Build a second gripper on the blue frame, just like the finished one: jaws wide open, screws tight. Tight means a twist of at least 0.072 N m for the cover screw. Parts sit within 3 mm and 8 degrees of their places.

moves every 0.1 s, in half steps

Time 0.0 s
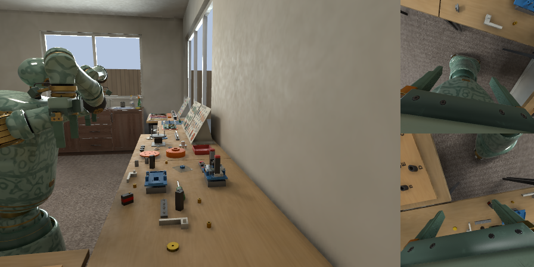C512 R407547421500600500481500598110e399521486 L375550530500600500519500402110e360492600

hold
R497494500 L497494500
R497484500e496488499 L497486500e490482499
R496472499e491476497 L496472499e483466494
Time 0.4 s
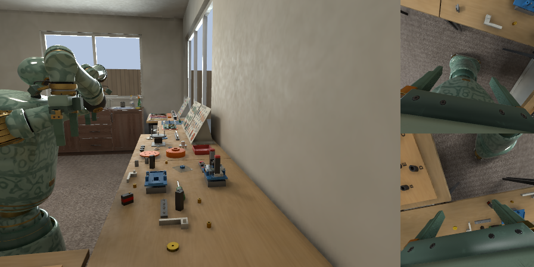C512 R407545421500600500481500598110e399520486 L375548530500600500519500402110e359491600

R494460497500500497500e487466496 L494460497500500497500e477454494
R496452499e484458496 L496452499e476450493
R497446500e482452496 L499446501e475448495
R499452501e484456496 L499452501e479452493
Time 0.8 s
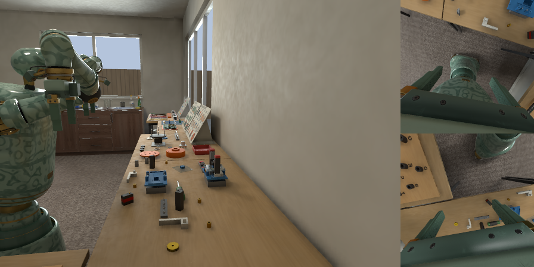C512 R406534421501600500481500598110e395511485 L375538530501600500519500402110e354481599

R500458500e484460496 L500458500e483456494
R500460500e487462496 L499460499e486456494
R499454499e486458494 L499454499e484454493
R497456500e487460496 L497456500e486456494
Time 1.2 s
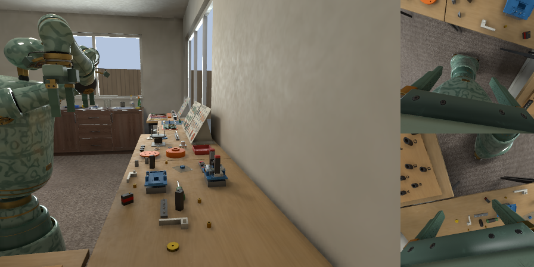C512 R407525420501600500481500598110e392503484 L375528530501600500519500402110e350471597

R499460501e487460496 L499458501e487458496
R500460500e487460496 L501460501e487458496
R500458500e487460496 L500458500e489458494
R500456500e487460496 L499456499e487456493
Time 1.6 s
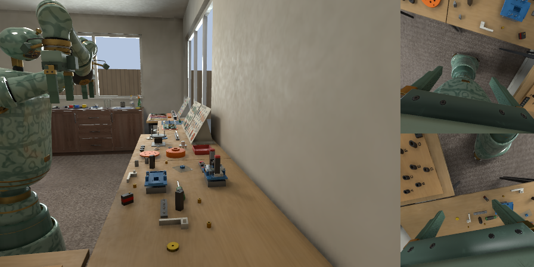C512 R407517421501600500481500598110e389494483 L375520530501600500519500402110e347462596

R500456500e489458494 L500456500e489456494
R500456500e489458494 L500458500e489456494
R500458500e490460496 L500458500e490458496
R500462500500500500500e490462496 L500460500e491460494
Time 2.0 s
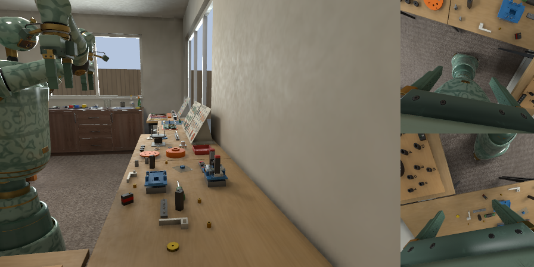C512 R407507421501600500481500598110e387485482 L375511530501600500519500402110e345452595

R501468501e491470497 L501468501e496462496
R501480501e496480499 L501480501500500503500e497472497
R500490500499500501500
R500498500 L500498500500500500500
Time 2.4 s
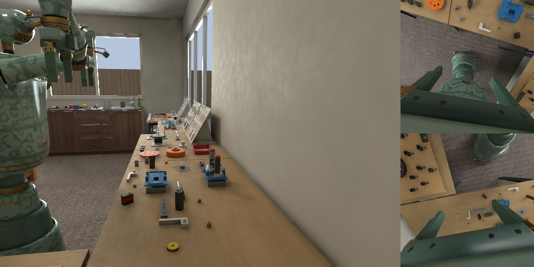C512 R407504421500600499481501598110e386481482 L375507530500600500519500402110e344447595

R501498501500500500500
hold
hold
hold
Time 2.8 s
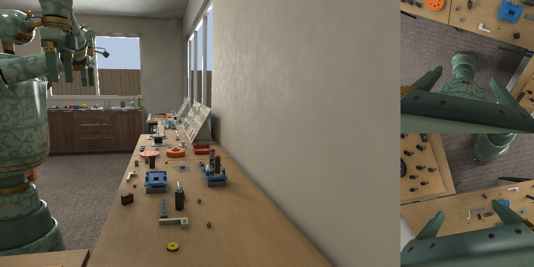C512 R407504421500600499481501598110e386481482 L375507530500600500519500402110e344447595

R499498499 B501499500
B503498499
B506497499
B509495499
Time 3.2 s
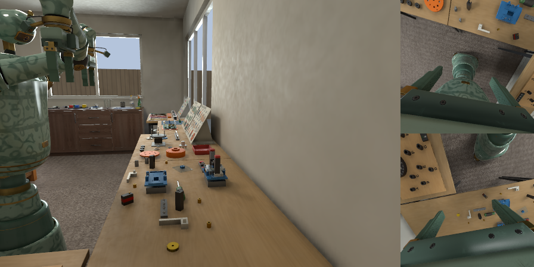C512 R409504420500600499481501598110e387481481 L377507529500600500519500402110e346447594

B511493498
B513492497
B515490497
B517489497
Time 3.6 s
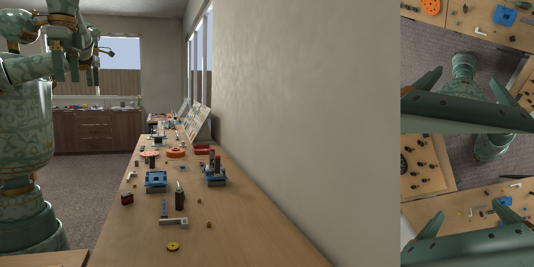C512 R415504416500600499482501598110e393481478 L384507526500600500518500402110e352447591

B519488497
B521487496
B523486496
B525485496
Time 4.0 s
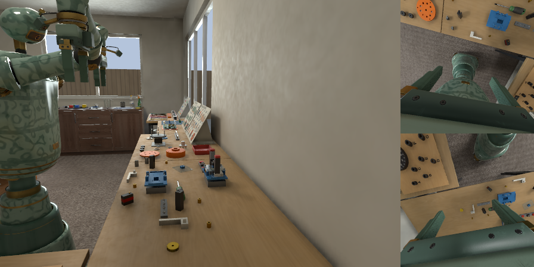C512 R423504412500600499483501599110e402481474 L393507522500600500517500402110e363447587

B526484495
B526484495
B527483495
B528483495
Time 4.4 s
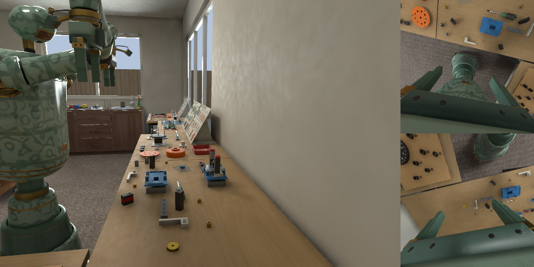C512 R435504404500600499484501599110e414481467 L407507515500600500516500401110e376447581

B528483495
B528483495
B528482495
B528482495
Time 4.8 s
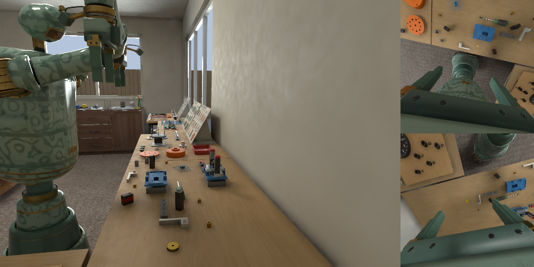C512 R447504397500600499486501599110e427481461 L421507508500600500514500401110e391447575

B527483495
B526484495
B526484496
B525485496
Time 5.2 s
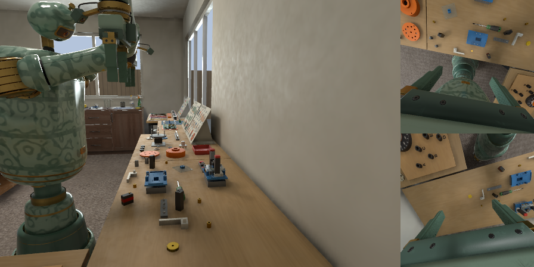C512 R458504390500600499487501599110e439481454 L433507501500600500513500401110e404447569

B523486496
B521487496
B519488496
B517489497
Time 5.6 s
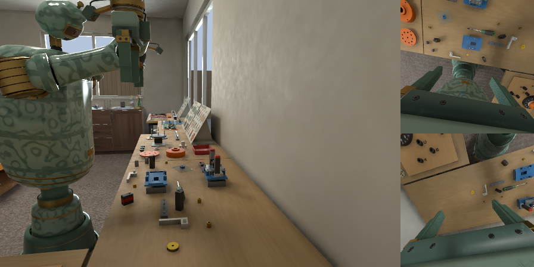C512 R466504385500600499488501599110e448481448 L443507496500600500512500401110e415447564

B516490498
B514492498
B511494498
B508495498
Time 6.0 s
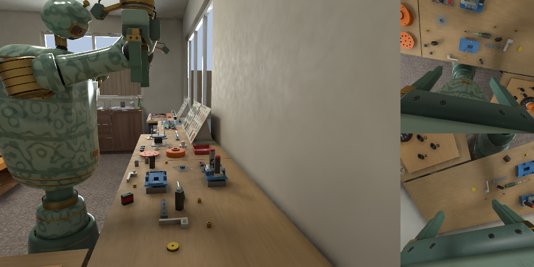C512 R471504382500600500489500599110e454481445 L448507493500600500511500401110e422447560

B506496499
B504497499
hold
hold
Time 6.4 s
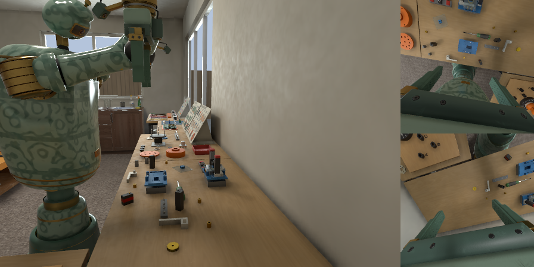C512 R473504380500600500489500599110e456481443 L450507492500600500511500401110e424447559

hold
L497500500
L503510497503504500500
L508530494504510501500
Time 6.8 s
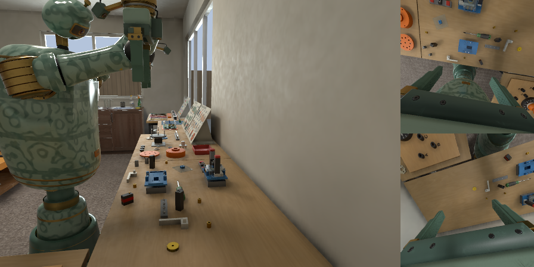C512 R472504381500600499489501599110e456481443 L450508492500600501510501400110e425447559

L513554487507516501500e541534479
L515580479510524501500e556552469
L515602470511534503500e566570459
L505618460510542501500e569586450
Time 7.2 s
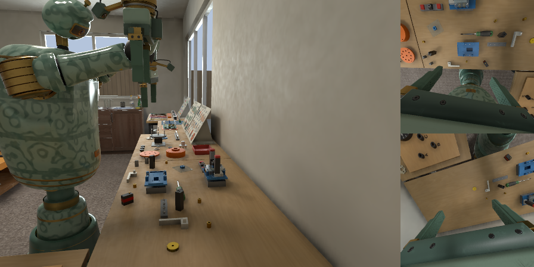C512 R473504381500600499489501599110e456481444 L454527487499600509488509401110e436457552

L494626449507546501500e566600444
L478628439503550503500e559614440
Re501500501 L463624430497552503500e548620440
L451612424492548503500e532614442
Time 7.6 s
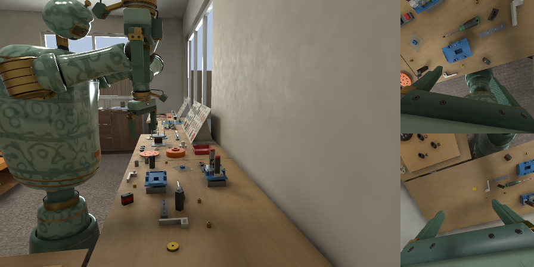C512 R473504381500600499489501599110e456481444 L449554473500599510453509412110e448481539

L444592423487544501500e519608449
L443574430486538500500e510598453
L450554442487528501500e503576466
L463534458490520501500e498552476
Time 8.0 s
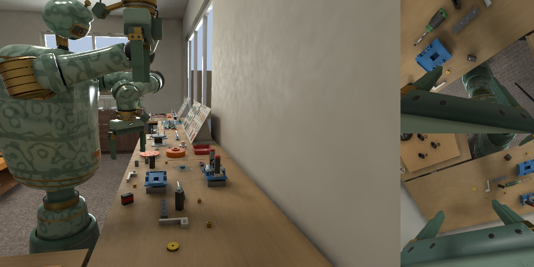C512 R473504380500600499489501599110e456481444 L438569459500600502433501426110e451500529

L479516476e499530487
L491504492496504499500e499512496
hold
L499500501
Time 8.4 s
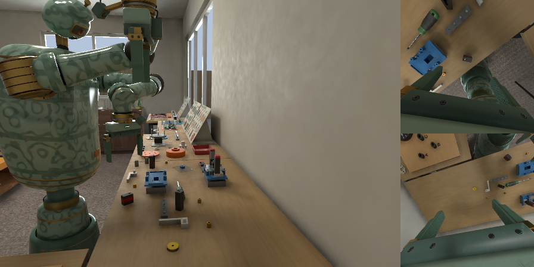C512 R472504381500600499489501599110e456481444 L436570457500600500431500428110e451504527

hold
hold
R497500497499500501500
R491500492496502504500
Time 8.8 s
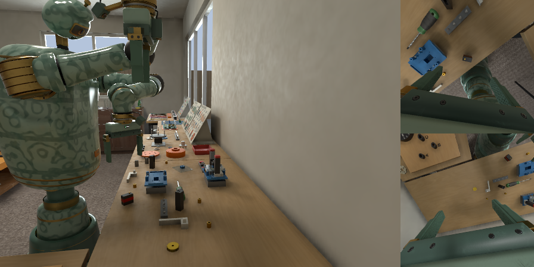C512 R472504380499600499489501599110e456481443 L436570457500600499431500428110e451504527

R486502483493506507500
R479502473490510510500
R473502465486512514500e510522487
R466502458482514519500e511524483
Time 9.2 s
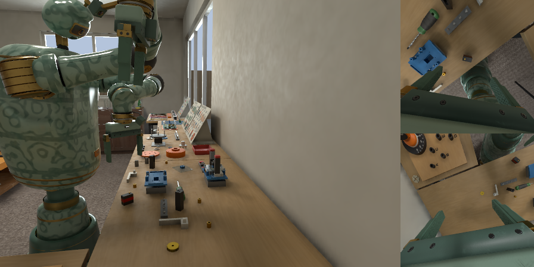C512 R468505375492599492495508600110e458484441 L436570457500600500431500428110e451504528

R459498454478516523500e513532482
R453494448472518526500e514540477
R447486442466520528500e514546474
R442478440462522533500e514552469
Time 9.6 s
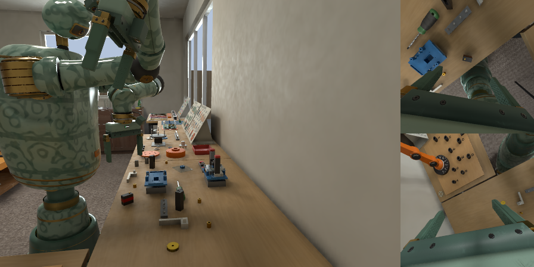C512 R457503362469591472507531595110e461492436 L436570457500600499431500428110e451504528

R439466440456524536500e513558465
R437454441451524538500e510564462
R439438448447524543500e505574460
R443422458439522547500e501580456
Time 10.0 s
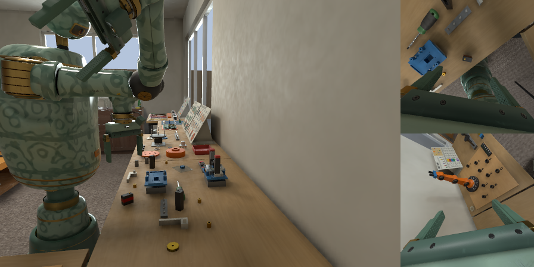C512 R446494351443568454509561579110e463505428 L436570457500600499431500428110e451504528

R455406469432520549500e497582452
R472392483425518553500e490586448
R492380503421514557500e480590444
R519374527416508563500e471592441
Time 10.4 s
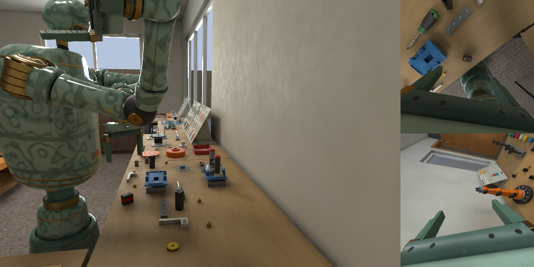C512 R440471347421513440488592536110e461522417 L436570457500600499431500428110e451504528

R551376553411502567500e463594438
R591390581407494574500e453594431
R627410611403486578500e442590423
R648442638400480578500
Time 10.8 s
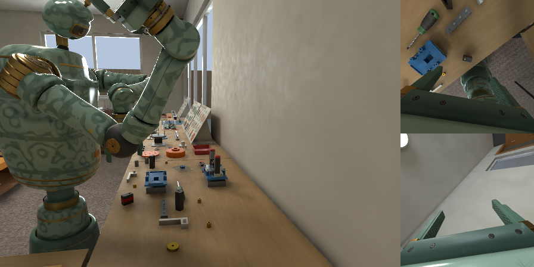C512 R461446367442429461438570465110e452541403 L436570457500600499431500428110e451504528

R648478652404476574500
R638516653410474571500e433526389
R631558649416472571500e431506384
R632606645420476578500e430492386
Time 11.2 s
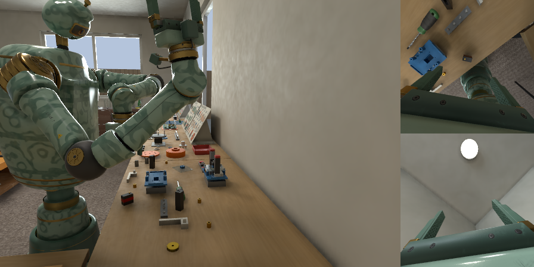C512 R491453400491401512431498428110e439548381 L436570457500600499431500428110e451504528

R635650642423496584500e434480399
R625662632426526575500e451476427
R601640614430550551500e474482461
R578616600428560530500e491488480
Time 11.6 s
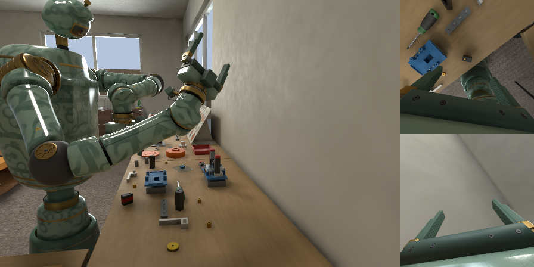C512 R515484426542426553434435462110e429544367 L436570457500600500431500428110e451504528

R564608589422560516500e499490490
R553614577415556509500e501490493
R540624565410550506500e501490493
R529634554404542506500
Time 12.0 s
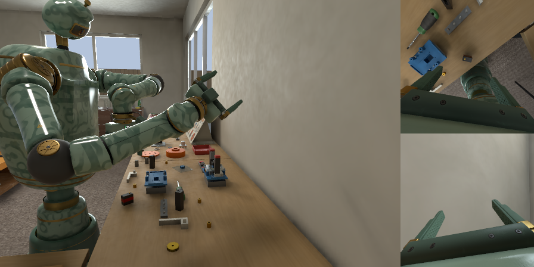C512 R526510442569467564437429532110e430543366 L436570457500600500431500428110e451504527

R516638541398534503500e503490494
R503638525394526502500e504490496
R490640513391516502500e504488496
R479636499390508501500e504488496
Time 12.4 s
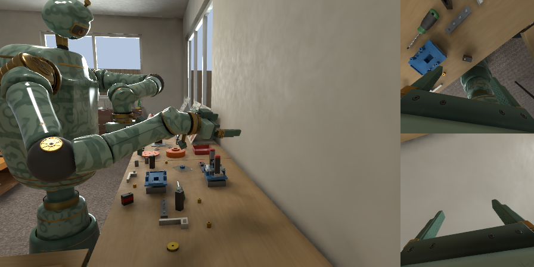C512 R526540447580516557447477581110e430542365 L436570457500600500431500428110e451504527

R469632483387500501500e504490496
R459622468387494504500e504492496
R453610456388486505500e506492497
R446596447388480508500e506492497
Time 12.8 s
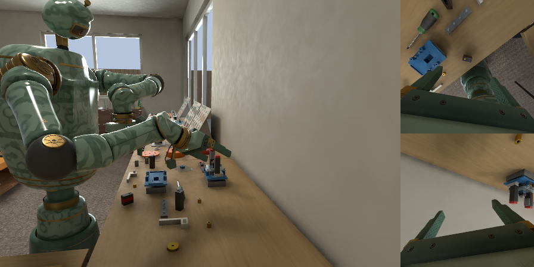C512 R517566439577555532441543568110e430541364 L436570457500600500431500428110e451504527

R443582438390476509500e504494499
R442564431391470511500e503494500
R443548427393466515500e504494501
R444534425394464516500e504496501
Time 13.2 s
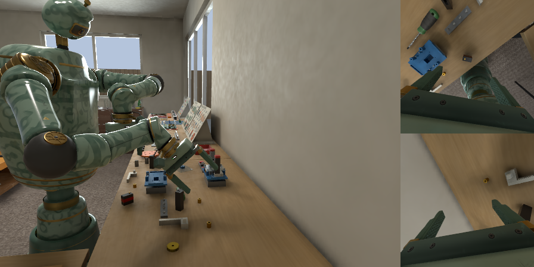C512 R505579424569572496428569503110e430539363 L436570457500600500431500428110e451504527

R449518427397464519500e504498501
R454502430400464522500e504498501
R459490434403462522500e504496501
R463480441405462525500
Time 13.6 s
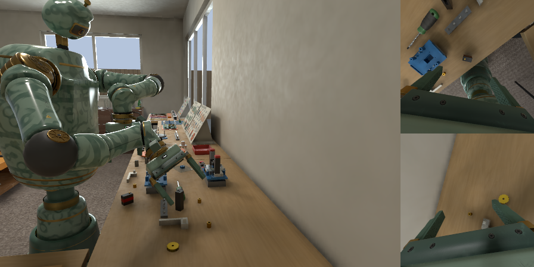C512 R495579409565566463429536440110e431538363 L436570457500600500431500428110e451504528

R476476448410464532500
R507490470438476540500e534488520
R540512500488502538500e554478534
R554520528528526528500e558470541
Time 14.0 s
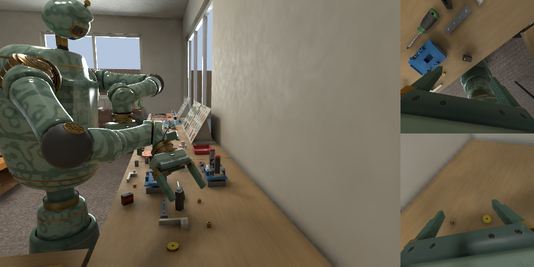C512 R498579405552569450432498427110e437535366 L436570457500600500431500428110e451505527

R553514546548536519500e554464539
R547500555555536515500e547464535
R544488558554536514500e541460529
R539480558552538512500e538454527
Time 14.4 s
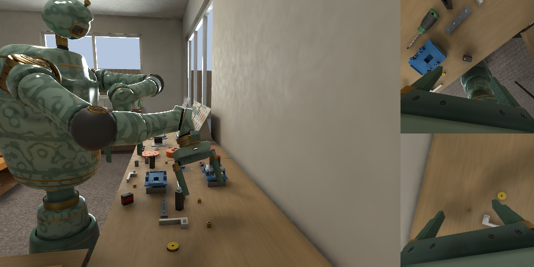C512 R508579416531590468414512449110e447528375 L436570457500600500431500428110e451504527

R529476548547538512500e531452520
R517476534540536514500e523454511
R507478516531534514500e516458504
R501484504523534514500e508462500
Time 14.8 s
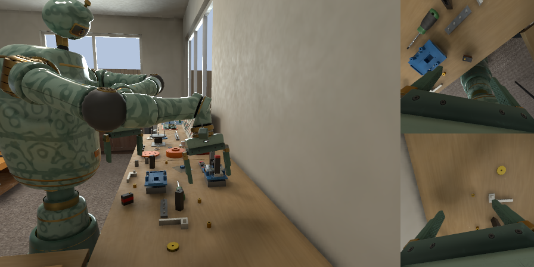C512 R511575422515598487403512477110e453518378 L436570457500600500431500428110e451504527

R499486496518532513500e506466497
R497486494516528513500e503470494
R496486493513526510500e503472494
R497488492511522508500e500478494
